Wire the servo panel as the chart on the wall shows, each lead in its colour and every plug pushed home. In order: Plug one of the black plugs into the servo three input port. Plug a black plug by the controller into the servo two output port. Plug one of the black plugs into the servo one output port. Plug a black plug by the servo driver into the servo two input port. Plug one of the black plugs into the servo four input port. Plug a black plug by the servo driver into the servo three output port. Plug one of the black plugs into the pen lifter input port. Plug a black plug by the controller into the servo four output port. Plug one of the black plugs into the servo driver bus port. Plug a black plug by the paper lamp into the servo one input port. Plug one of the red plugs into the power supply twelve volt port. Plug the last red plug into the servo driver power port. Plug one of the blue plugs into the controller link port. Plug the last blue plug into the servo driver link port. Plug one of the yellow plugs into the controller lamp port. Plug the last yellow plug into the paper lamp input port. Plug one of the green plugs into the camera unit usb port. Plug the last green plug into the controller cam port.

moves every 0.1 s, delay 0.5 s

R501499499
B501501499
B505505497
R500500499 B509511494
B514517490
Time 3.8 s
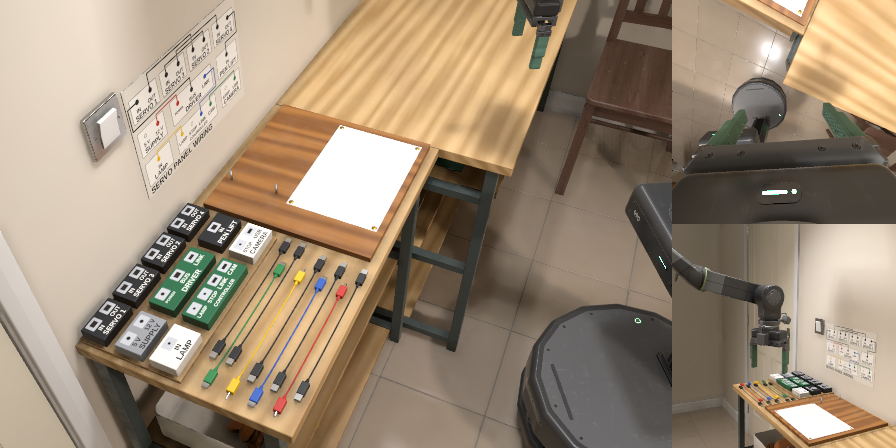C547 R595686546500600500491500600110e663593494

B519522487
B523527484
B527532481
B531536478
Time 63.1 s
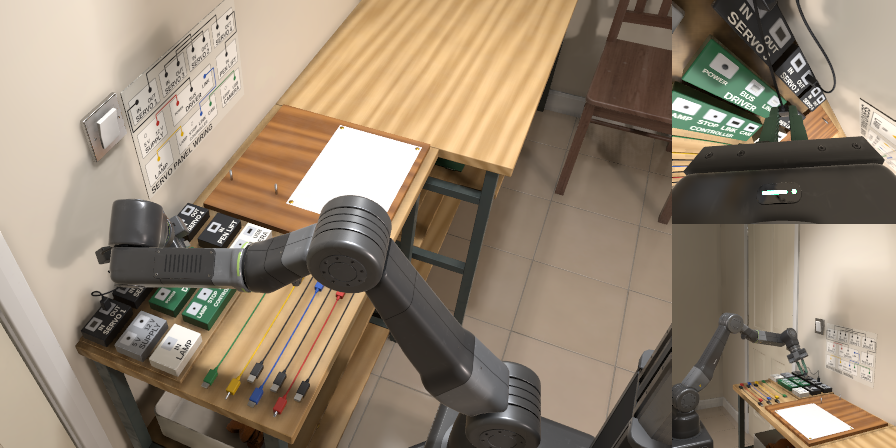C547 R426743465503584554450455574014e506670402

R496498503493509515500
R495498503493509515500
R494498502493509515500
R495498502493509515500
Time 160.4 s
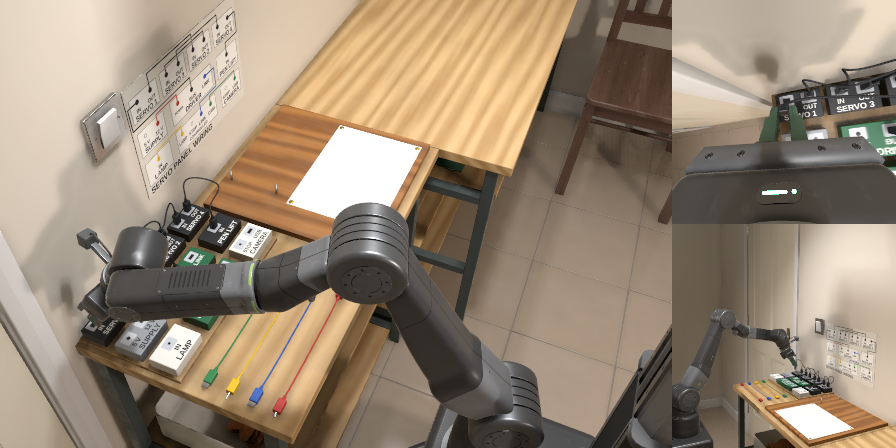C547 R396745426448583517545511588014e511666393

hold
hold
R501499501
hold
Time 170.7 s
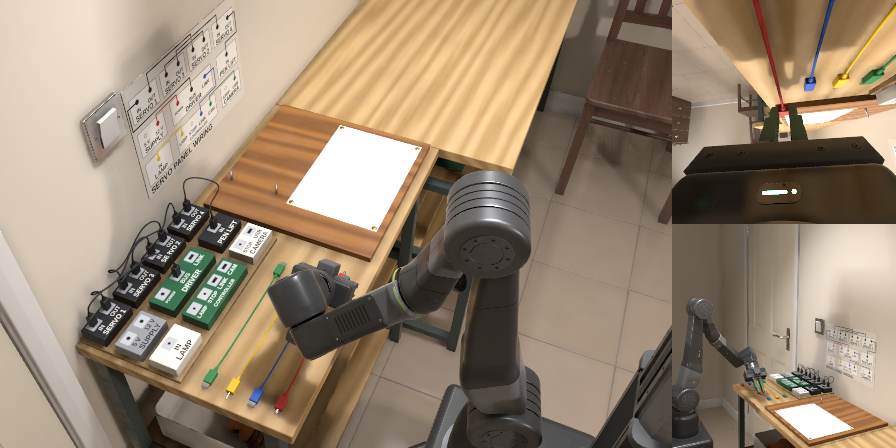C547 R503748454529567569410495543014e551650392

R496459473498506512500
R495466463498506511500
R495472457498506510500
R494477454497506510500
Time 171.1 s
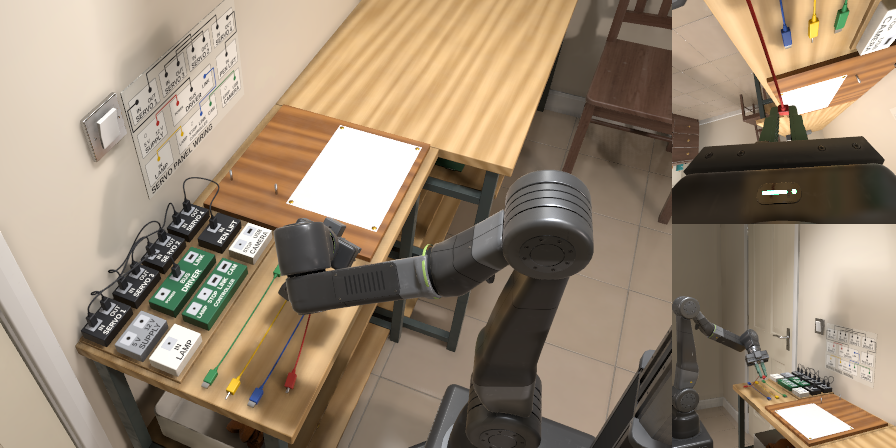C547 R502729456523572566415482550014e563648390

R491479455497507511500
R484481468496508512500
R476483484495509514500
R469486503495510515500
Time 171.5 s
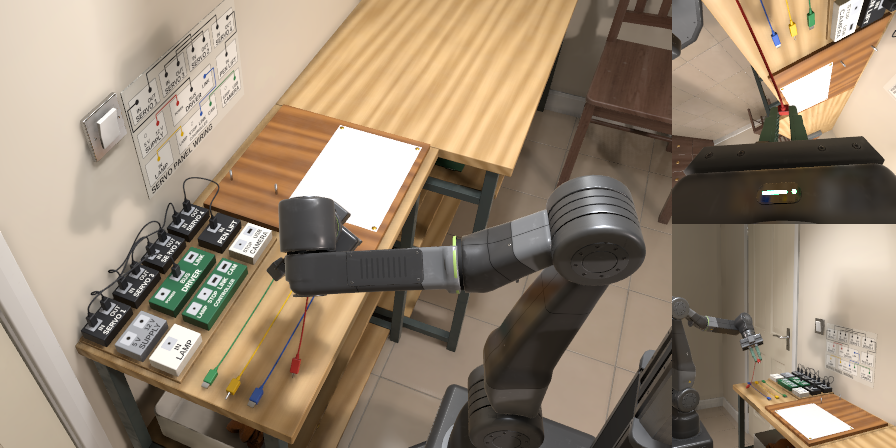C547 R500713444516577562425469558014e576648387

R466488518495510515500
R465490529495510515500
R465491536495510514500
R465492539495509513500
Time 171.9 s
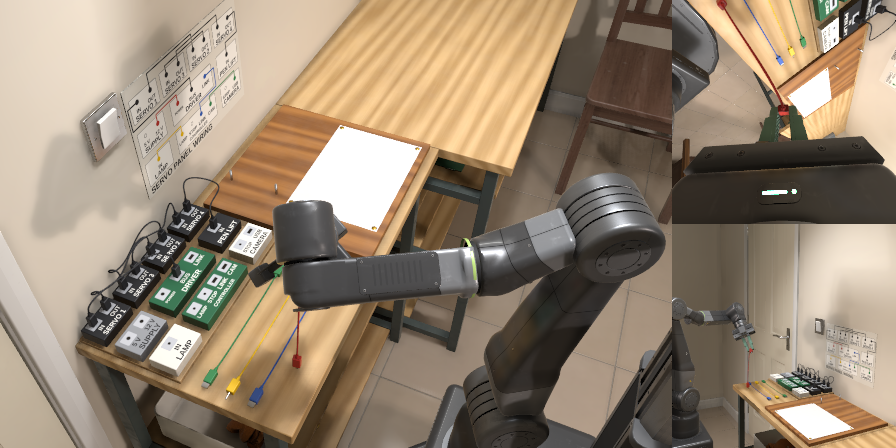C547 R493702428507583556440459568014e580648389

R466494541495509512500
R469495541496508511500
R472496539496507510500
R477497532497506508500
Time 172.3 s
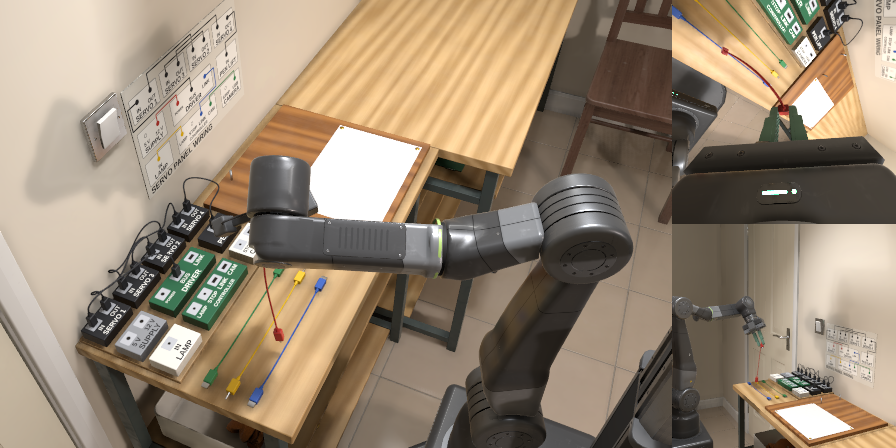C547 R481698436498587549458454579014e572648388

R483498524498504506500
R492498512499502503500
R498499504
hold
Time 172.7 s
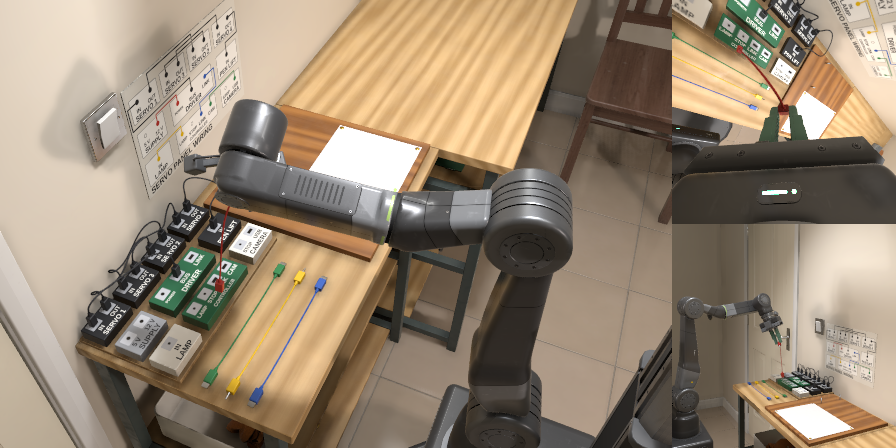C547 R465696456488590543478456587014e555649392

hold
hold
hold
R502499499
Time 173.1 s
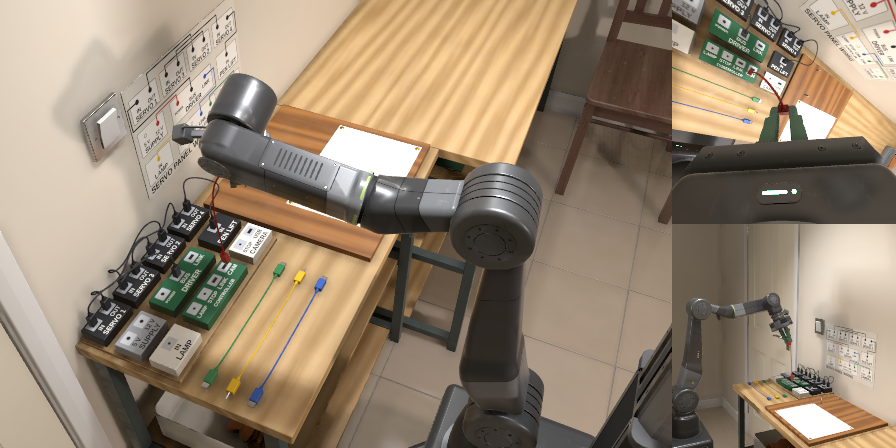C547 R460695462486590541484457589014e550650395

hold
R501499499
hold
hold
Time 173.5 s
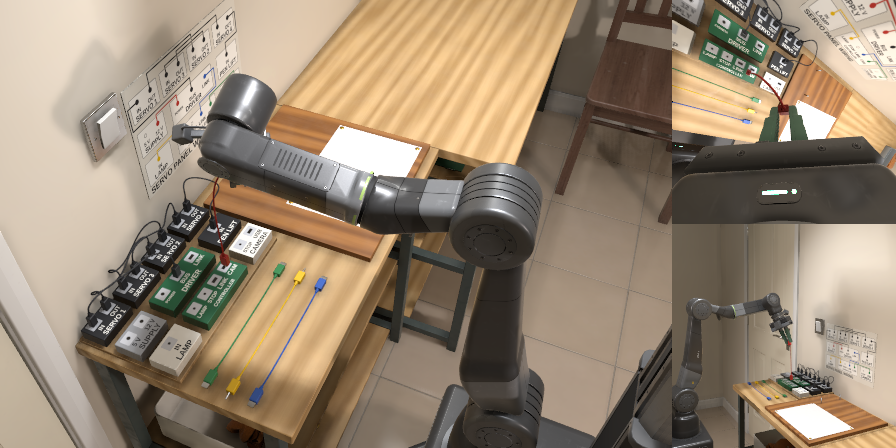C547 R460695462485590541484457589014e550650395

hold
hold
hold
hold
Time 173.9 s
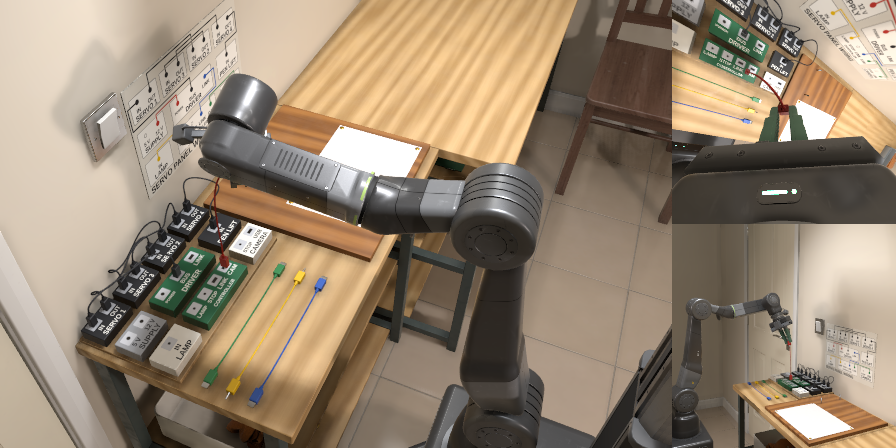C547 R460695462486590541484457589014e550650395

hold
hold
hold
hold
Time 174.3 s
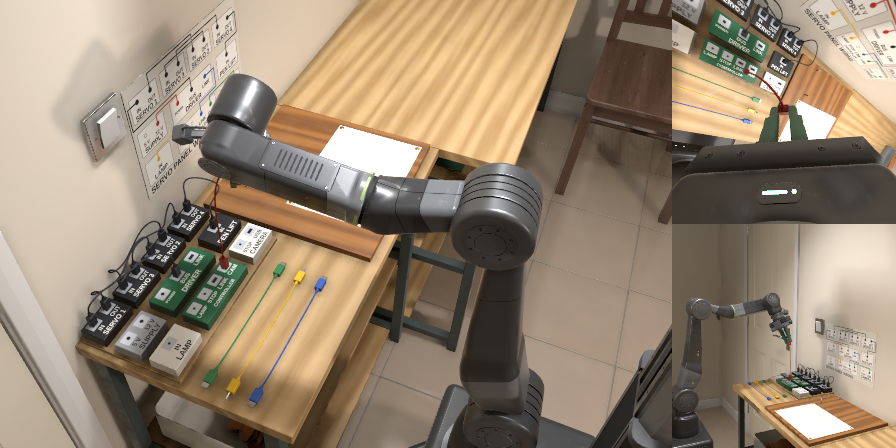C547 R460695462486590541484457589014e550650395

R499508494499502504500
R496518488498504507500
R491527481496506510500
R485532476495507512500
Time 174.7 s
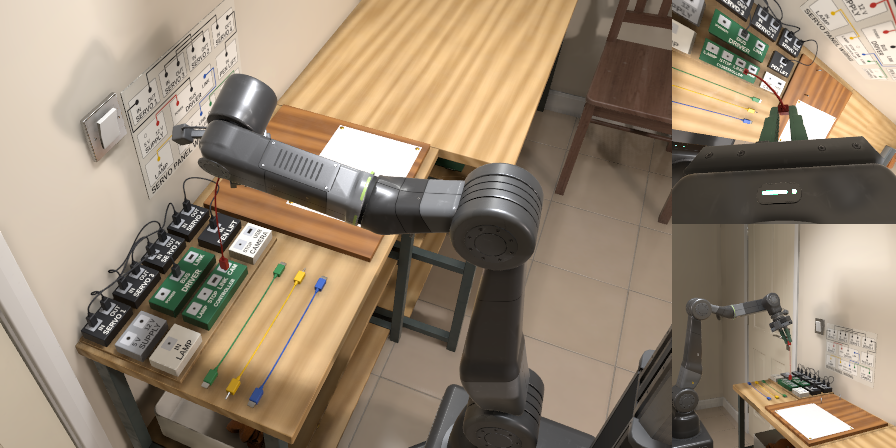C547 R460695462486590541484457589014e550650395

R481533473495507512500
R479532472495507512500
R477531471494506512500
R475531471494506512500
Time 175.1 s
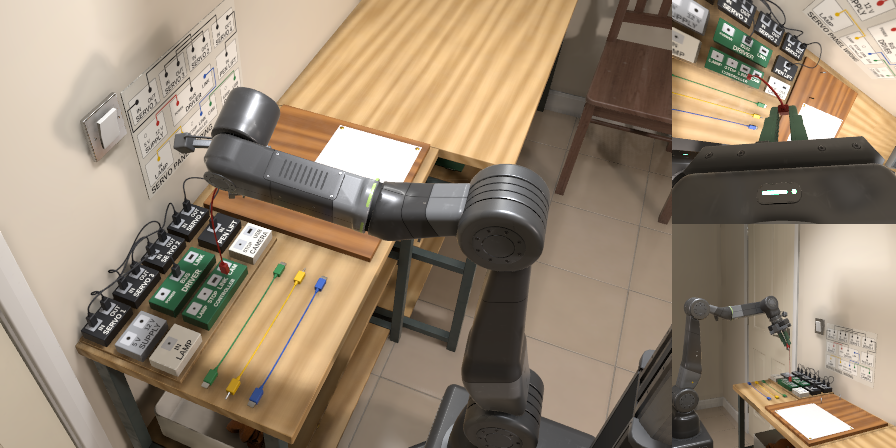C547 R459700459481589540491457590014e552650394

R473530473493507512500
R470528474492508513500
R468525477491508514500
R467522480491508514500
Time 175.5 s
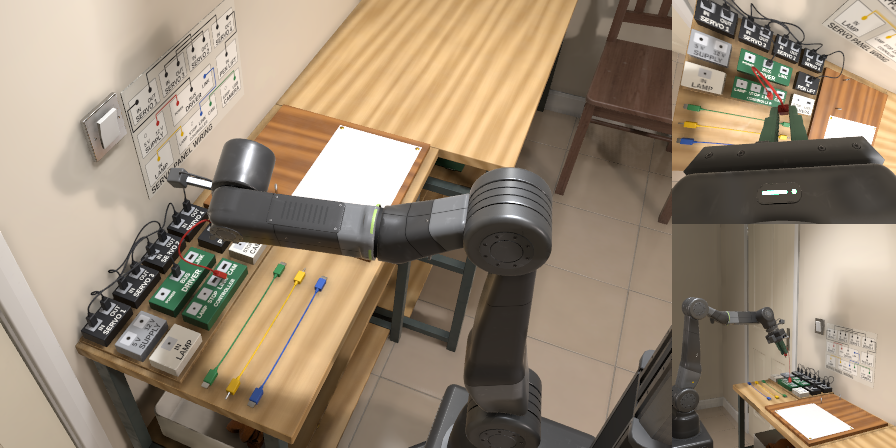C547 R450715447469588537508464593014e553649392

R465521485491508514500
R463522488491507514500
R465527493493505511500
R470530497495503507500
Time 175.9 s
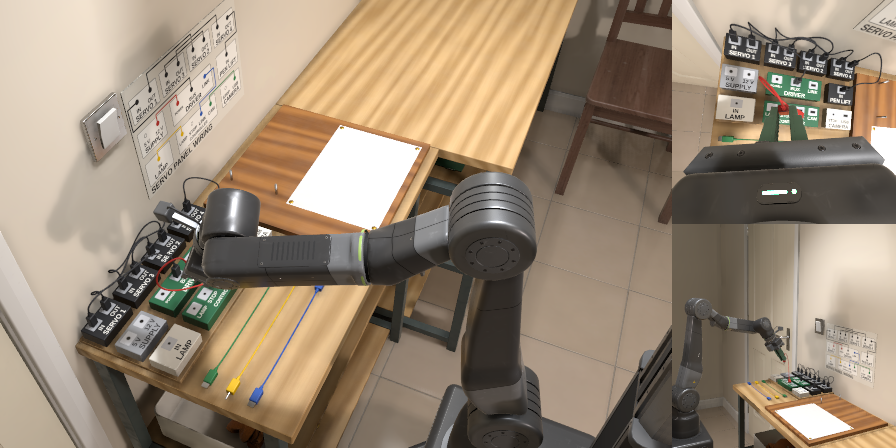C547 R436729435456584531526479594014e545651391

R478527499497502504500
R487521501
R495511501
R499503501500500501500
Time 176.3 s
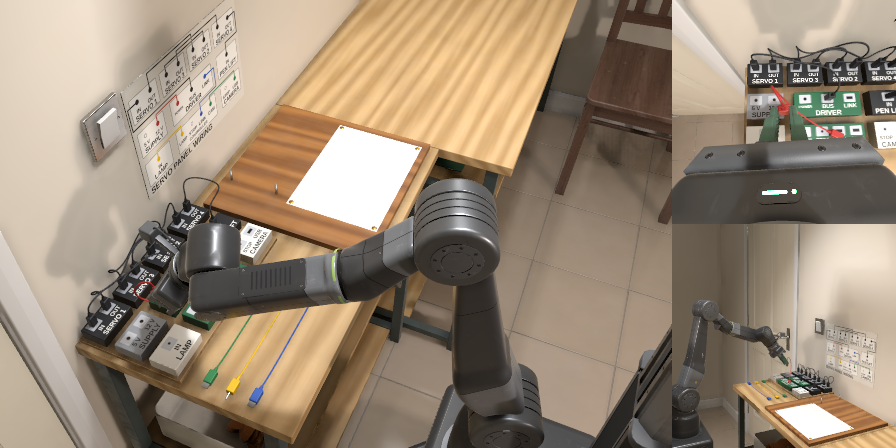C547 R420739429444578526538496592014e534654391

hold
hold
hold
hold
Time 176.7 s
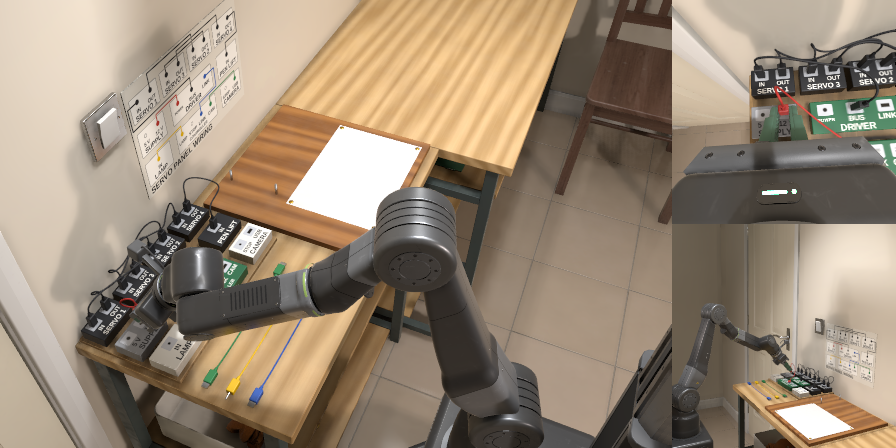C547 R414748429442577525540500592014e526658392

hold
R501498501
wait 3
R501500500
R502501500
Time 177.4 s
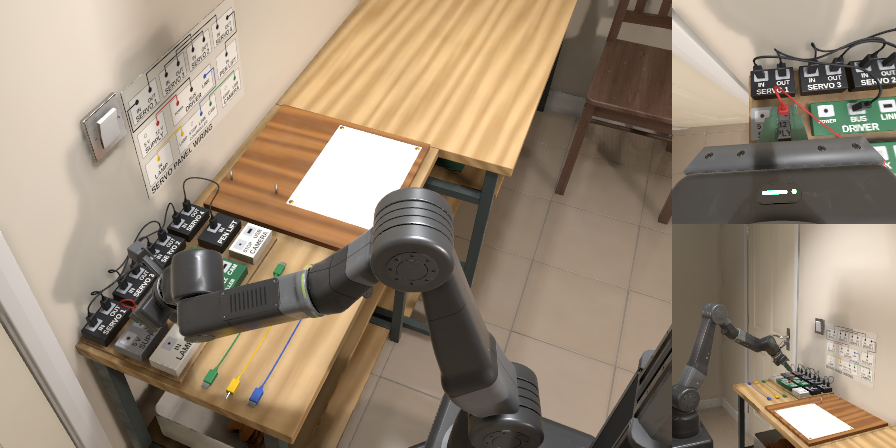C547 R413748429441577525540500592014e525658392

R502502500
R502503500
R501504500
R501505500
R501505500
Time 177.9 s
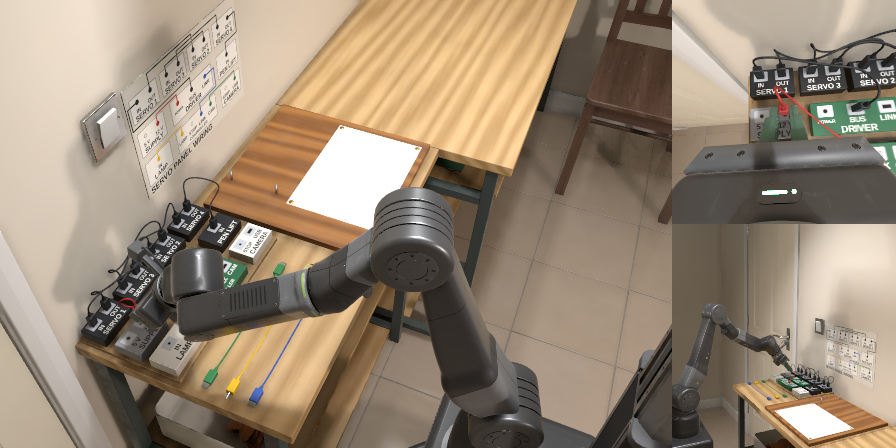C547 R413748430441577525540500592014e525658393

R501506500
R501508500
R501509500
R501511500
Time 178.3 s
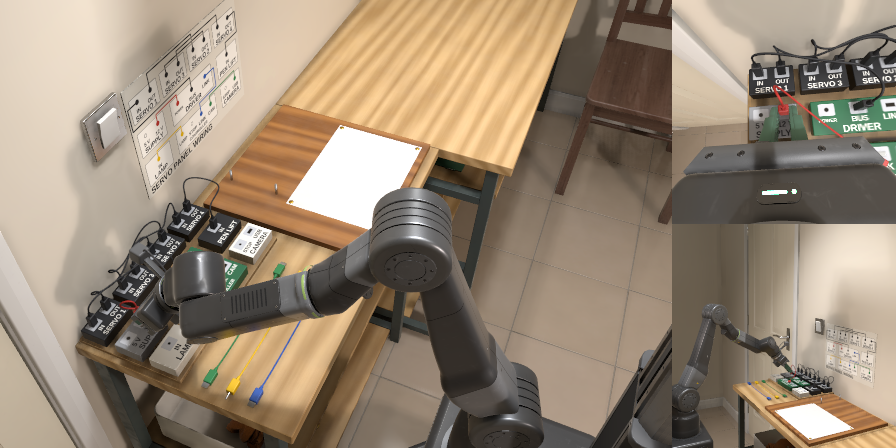C547 R414750430441576525540501592014e524658393

R501513500
R501512500
R501513500
R501516500
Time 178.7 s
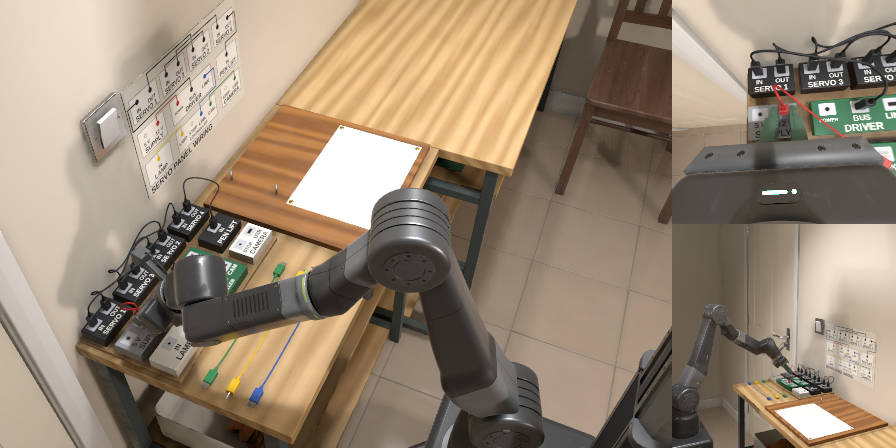C547 R414751430440576526540500592014e524659393

R500500500499500498500
hold
hold
hold
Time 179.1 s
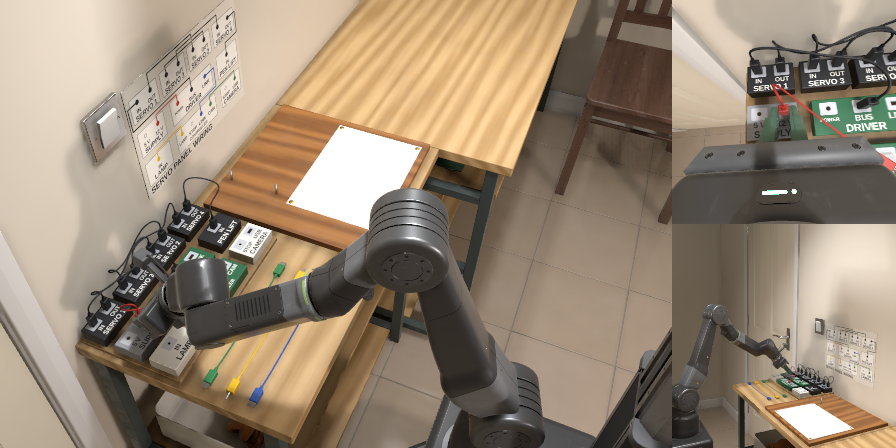C547 R414752430439575526540501592014e523659393

hold
hold
R501501500500500499510
hold
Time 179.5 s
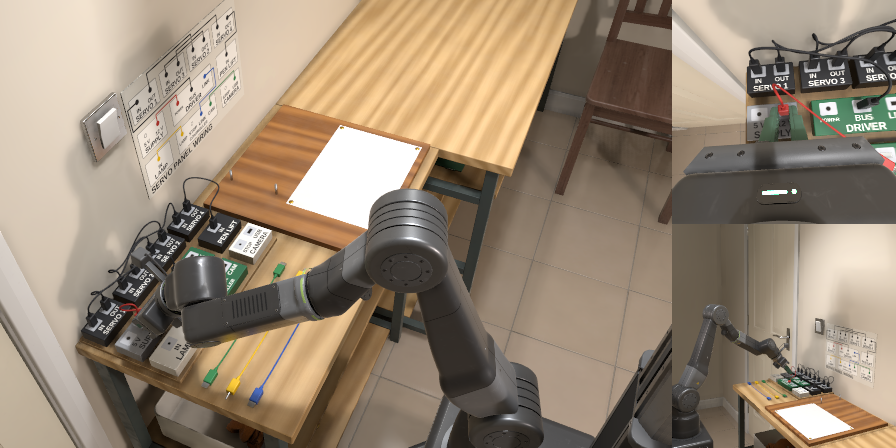C547 R414752430441576526540500592014e523659393

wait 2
R501499500
hold
R504495499500499499500
R510488496502498496500
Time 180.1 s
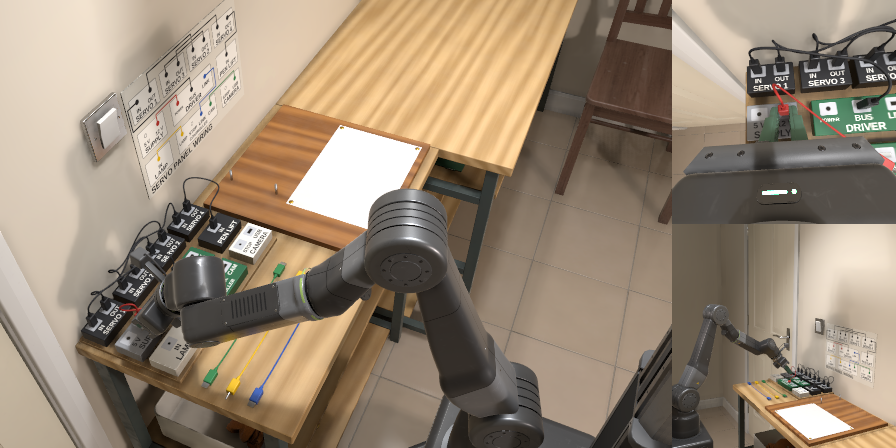C547 R414753430441577526540500592024e523659393

R516480495504497493500
R520475495506496489500
R521475496507495486500
R520479498507494485500
R517483501506494484500
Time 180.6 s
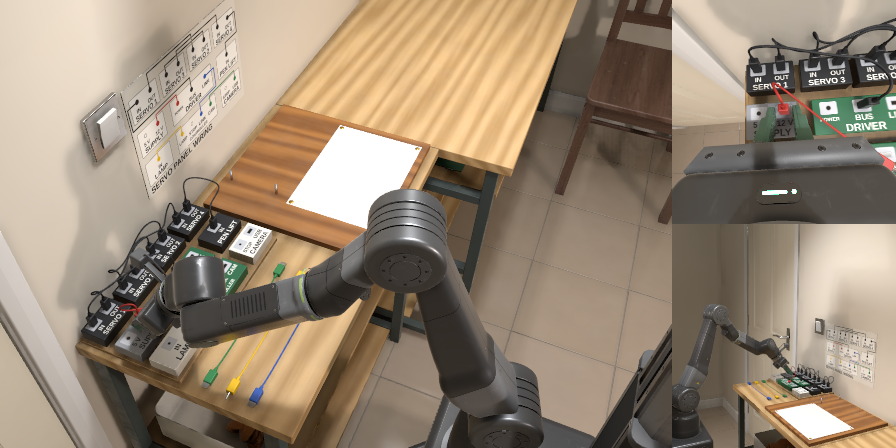C547 R414752429442577525539500592024e523659393

R514488504506494484500
R511492506506493484500
R509495508506493484500
R507497509505493483505
